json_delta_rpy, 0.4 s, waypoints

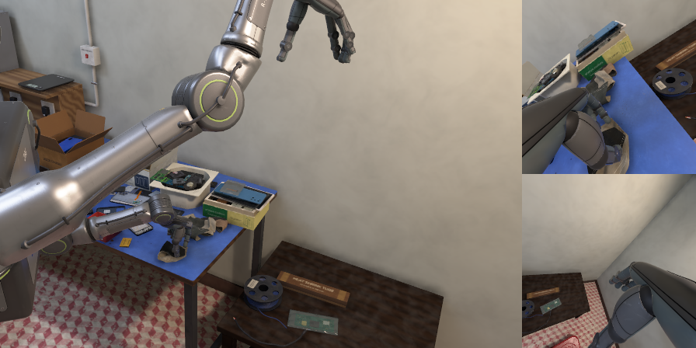R 738 33 818, 0 0 -100, 100 0 0, 114, tips 18 -13 147, 25 124 148, 5 125 149, -15 125 145, -33 123 122. L 512 438 21, -4 -6 -100, -60 -80 7, 29, tips 18 -23 148, 18 -88 149, 8 -52 88, -11 -48 79, -25 -46 71. Camera 302 -856 1054, 31 82 -48, 94 -32 7

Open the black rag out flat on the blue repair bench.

{"right": {"position": {"x": 0.4, "y": 0.2, "z": -0.2}, "rotation": {"roll": 0.1, "pitch": 0.0, "yaw": 0.0}}, "left": {"position": {"x": 0.8, "y": 0.6, "z": -3.6}, "rotation": {"roll": -0.7, "pitch": 0.7, "yaw": 0.5}, "grip": 0.22, "thumb": {"thumb_x": 0.0, "thumb_y": -3.0, "thumb_z": 0.0}, "index": {"index_x": -0.1, "index_y": 3.3, "index_z": -0.1}, "middle": {"middle_x": 0.0, "middle_y": 0.0, "middle_z": 0.1}, "ring": {"ring_x": 0.0, "ring_y": 0.1, "ring_z": -0.6}, "little": {"little_x": 0.2, "little_y": 0.1, "little_z": 0.1}}}
